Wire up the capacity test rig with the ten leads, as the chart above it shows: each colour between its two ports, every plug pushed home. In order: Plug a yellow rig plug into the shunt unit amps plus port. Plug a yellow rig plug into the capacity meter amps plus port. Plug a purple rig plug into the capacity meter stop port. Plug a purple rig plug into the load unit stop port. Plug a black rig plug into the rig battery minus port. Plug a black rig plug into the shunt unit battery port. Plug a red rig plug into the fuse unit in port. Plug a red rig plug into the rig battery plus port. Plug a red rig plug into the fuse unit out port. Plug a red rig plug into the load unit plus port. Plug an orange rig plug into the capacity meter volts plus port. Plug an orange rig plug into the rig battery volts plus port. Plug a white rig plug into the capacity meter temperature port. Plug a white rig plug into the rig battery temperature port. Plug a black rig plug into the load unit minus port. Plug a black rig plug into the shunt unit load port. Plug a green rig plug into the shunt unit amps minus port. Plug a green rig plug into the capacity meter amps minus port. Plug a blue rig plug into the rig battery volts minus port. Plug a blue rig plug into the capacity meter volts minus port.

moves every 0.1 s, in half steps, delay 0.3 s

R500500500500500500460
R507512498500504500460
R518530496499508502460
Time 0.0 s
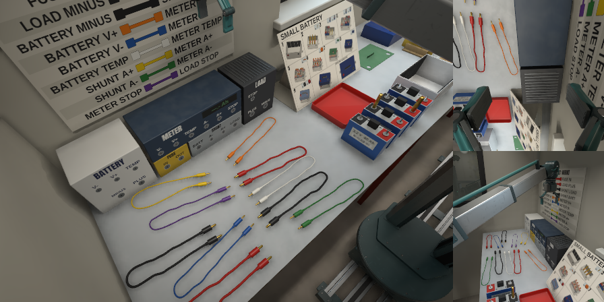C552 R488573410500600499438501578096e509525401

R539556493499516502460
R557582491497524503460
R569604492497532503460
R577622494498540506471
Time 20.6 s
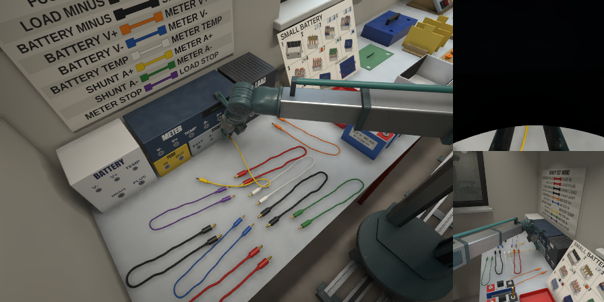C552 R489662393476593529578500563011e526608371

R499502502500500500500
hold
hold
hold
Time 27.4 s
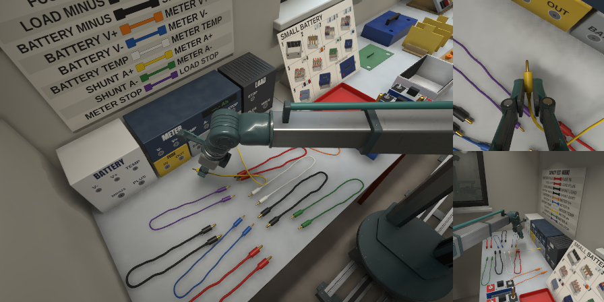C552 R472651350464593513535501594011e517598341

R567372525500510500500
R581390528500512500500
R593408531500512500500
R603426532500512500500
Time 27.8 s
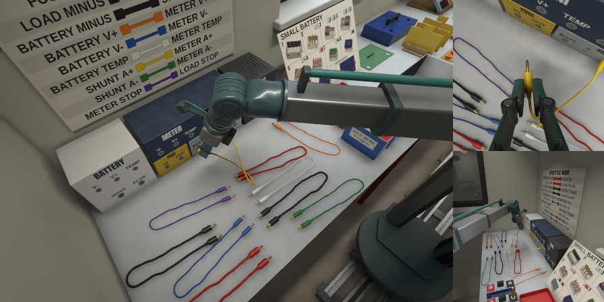C552 R477629352465593514539501592011e521579343

R612442537501512498500
R620458538501514498500
R625470536501514498500
R632480536500514500500
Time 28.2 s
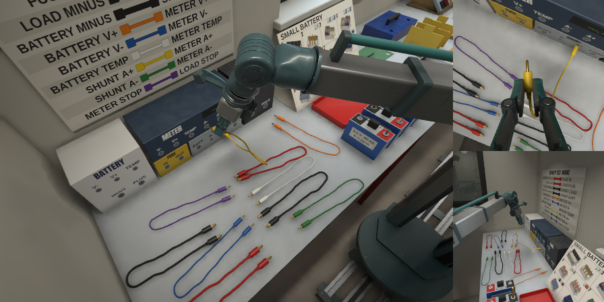C552 R490613356465592516544501590011e534565345

R635484540500514500500
R633490543500514500500
R628496541501514498500
R618498540501514498500
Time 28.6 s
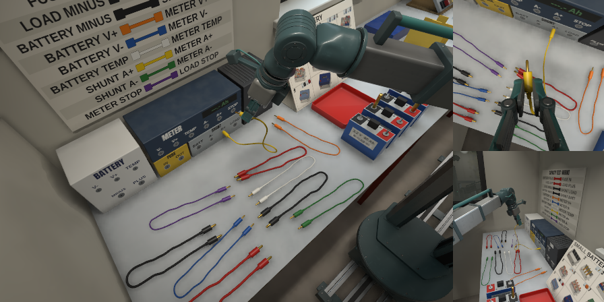C552 R509608362467593518550501586011e551561349

R612500537501514498500
R604502537501514498500
R596504536500514500500
R584504533500514500500
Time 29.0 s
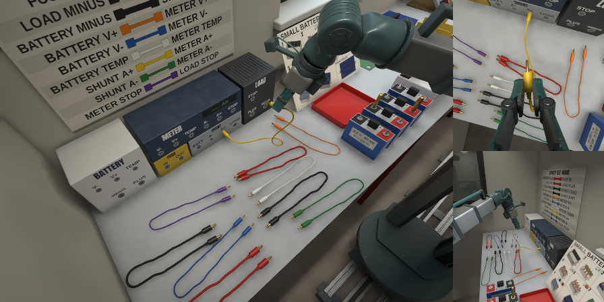C552 R529606368468593521556501583011e570560352

R571504533500512500500
R537508533501512498500
R488514532501512498500
R436520529501512498500
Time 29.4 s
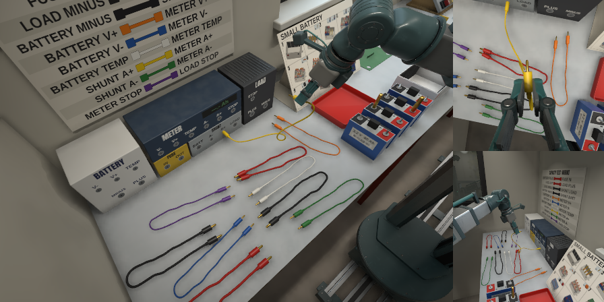C552 R544607373470593523562501578011e583561355

R394526527500512500500
R370532522500512500500
R359538518500514500500
R354542514500514500500
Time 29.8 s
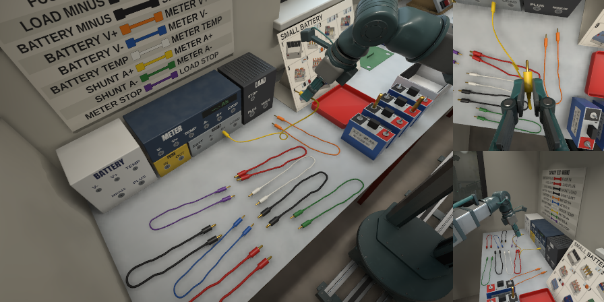C552 R546608378472593525567500574011e584563358

R355548510500514500500
R356552508499512502500
R361560506499510502500
R371566507499508502500
